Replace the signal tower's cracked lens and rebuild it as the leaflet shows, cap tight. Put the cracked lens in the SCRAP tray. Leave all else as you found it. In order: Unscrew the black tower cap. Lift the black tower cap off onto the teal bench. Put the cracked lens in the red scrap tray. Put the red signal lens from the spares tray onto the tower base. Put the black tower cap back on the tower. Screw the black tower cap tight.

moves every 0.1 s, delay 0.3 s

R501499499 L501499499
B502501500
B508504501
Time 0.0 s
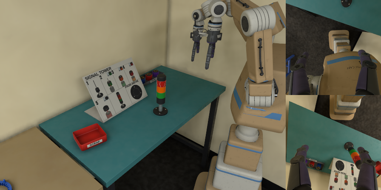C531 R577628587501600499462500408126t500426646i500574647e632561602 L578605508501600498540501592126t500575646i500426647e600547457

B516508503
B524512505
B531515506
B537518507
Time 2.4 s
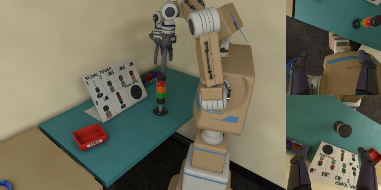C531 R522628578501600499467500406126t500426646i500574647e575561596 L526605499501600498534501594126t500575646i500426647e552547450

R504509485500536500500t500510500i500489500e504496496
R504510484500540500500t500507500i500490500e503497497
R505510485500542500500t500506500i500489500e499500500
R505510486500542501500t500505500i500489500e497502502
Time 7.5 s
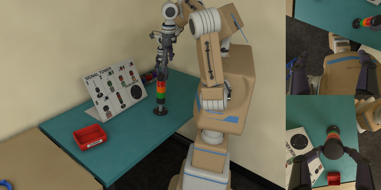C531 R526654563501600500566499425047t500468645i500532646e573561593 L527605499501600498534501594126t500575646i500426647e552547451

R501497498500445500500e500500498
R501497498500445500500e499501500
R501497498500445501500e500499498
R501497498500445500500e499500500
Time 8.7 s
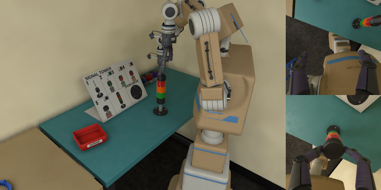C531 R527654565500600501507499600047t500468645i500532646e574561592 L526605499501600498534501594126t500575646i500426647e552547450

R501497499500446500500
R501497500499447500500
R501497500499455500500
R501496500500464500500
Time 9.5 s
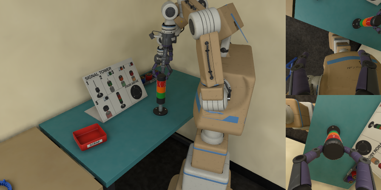C531 R526654565500600499403500524047t500468645i500532646e577557585 L526605499501600498534501594126t500575646i500426647e552547451

hold
hold
R501497500500502501500t500517496i500476493
R501497500500503500500t500502500i500497500
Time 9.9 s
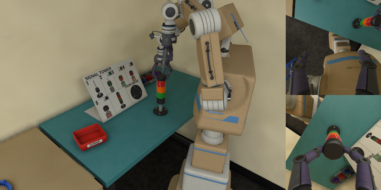C531 R525654565500600499400500507047t500468645i500532646e580555578 L527605499501600498534501594126t500575646i500426647e552547451

R501497500500504500500t500498500i500502500e497502507
R501497499500509500500t500496500i500504500e495503511
R501498499500526500500t500492500i500509500e491507521
R501498499500544500500t500490500i500511500e486512529
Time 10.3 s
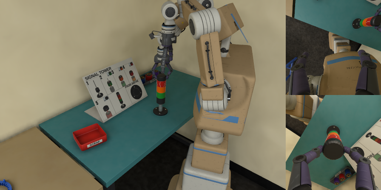C531 R525653565500600499400500510050t500466646i500532647e580555580 L526605499501600498534501594126t500575646i500426647e552547451

R501499500500553500500i500508500e485515528
R502499500500555500500t500497500e487514520
R502499500501556500500i500501500
R502499499501555500500t500501500
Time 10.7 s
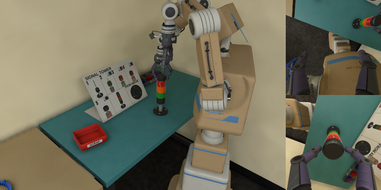C531 R526653565499600499414500552068t500457646i500541647e575559590 L526605499501600498534501594126t500575646i500426647e552547450

R501499499500554500500
R501499499500555500500
R501499499500556500500
R501499499500555500500
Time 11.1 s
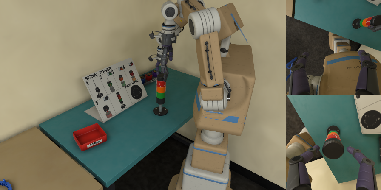C531 R527653565499600500478500598071t500456646i500543647e572562595 L527605499501600498534501594126t500575646i500426647e552547451

R501499500500556500500
R502499500500555500500
R502499499500555499500e495506502
R501499499500554499500e495505501
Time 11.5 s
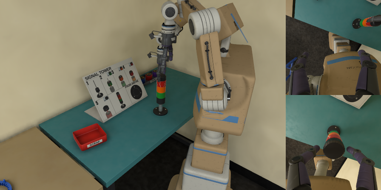C531 R528653564499600500555500583071t500456646i500544647e570566598 L526605499501600498534501594126t500575646i500426647e552547451

R501499499501554500500e496504501
R502499500501556500500e496504502
R502499500500556500500
R501498500500556500500
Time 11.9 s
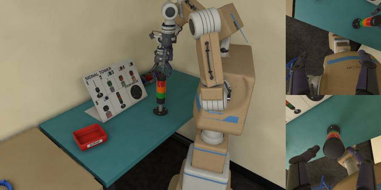C531 R527653563500600500598499518071t500456646i500544647e568568599 L527605499501600498534501594126t500575646i500426647e552547451

R501499499500555500500e497504500
R501499499500555500500e499500498
R501499499500556500500e499501499
R501499499500553500500e499499499
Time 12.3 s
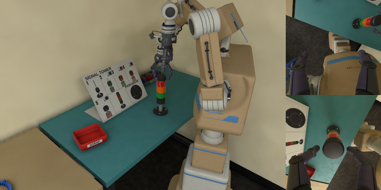C531 R526653563501600500582500442071t500456646i500544647e567570601 L526605499501600498534501594126t500575646i500426647e552547451

R502499499500533500500e500499498
hold
hold
hold
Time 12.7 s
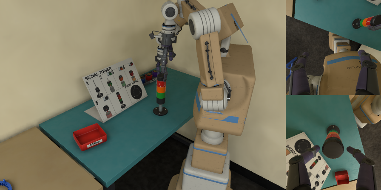C531 R525653563501600500520500402071t500456646i500544647e567569600 L527605499501600498534501594126t500575646i500426647e552547450

R501499500500499500500t500506500i500494500
R501499500500498500500t500512500i500488500
R501499499500497500500t500512500i500488500
R501499499500497500500t500511500i500488500
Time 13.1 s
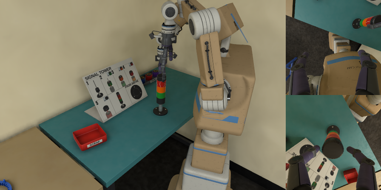C531 R526653563501600500516500401070t500457646i500543647e567569600 L527605499501600498534501594126t500575646i500426647e552547451

R501499499500496500500t500502499i500496499
R501499499500493500500t500508498i500489497
R501499499500475500500t500513497i500481495
R501498499500456500500t500514497i500481495
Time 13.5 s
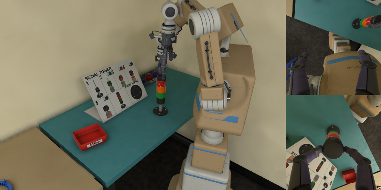C531 R526653563501600500520500402052t500465646i500534647e567569600 L527605499501600498534501594126t500575646i500426647e552547451

R501498499500447500500t500517497i500479495
R501498499500444500500e506492494
R501498499500444500500t500516496e507491493
R501499499500445500500i500478494e506492493
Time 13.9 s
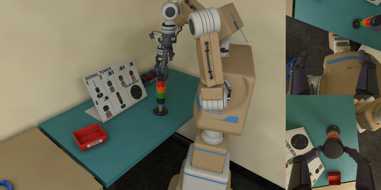C531 R526653563501600500566499425050t500466646i500532646e568568599 L527605499501600498534501594126t500575646i500426647e552547451

R501498499500444500500e505493494
R501498499500444500500e505493494
R501498499500445500500e505493494
R501498499500446500500e505493493
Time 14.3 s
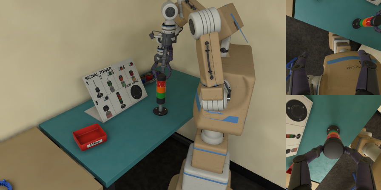C531 R527653563501600501600499497049t500467646i500533646e571564596 L527605499501600498534501594126t500575646i500426647e552547451

R501498499499444500500e506494493
R501498500499445500500
R501498500500445501500e503497496
R501498499500445501500e501498498
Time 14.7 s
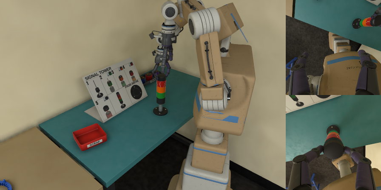C531 R528653564500600501572499569049t500467646i500533646e573561593 L526605499501600498534501594126t500575646i500426647e552547451

R501498499500445500500e499500500
R501498499500445500500e499500499
R500498499500444500500e499501500
R500498499499445500500e500500499
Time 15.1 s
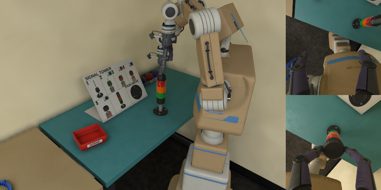C531 R528653565500600500501500600050t500467646i500533646e574560592 L527605499501600498534501594126t500575646i500426647e552547451

R501498499499445500500e502498497
R501498499500447500500
R500498499500455500500
R500498499500465500500
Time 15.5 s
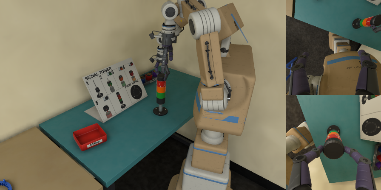C531 R527653566500600499429500570049t500467646i500533646e574560592 L527605499501600498534501594126t500575646i500426647e552547451

R500498498500470500500e509490478
R500498499500474500500e516485460
R501497499500485500500e512489468
Re504496487
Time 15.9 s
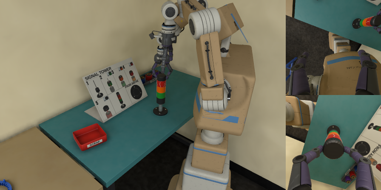C531 R526653566500600500402500521049t500467646i500533646e577557587 L527605500501600498534501594126t500575646i500426647e552547451

R501498499499499500500
hold
hold
R501498499500502500500t500510498i500485497
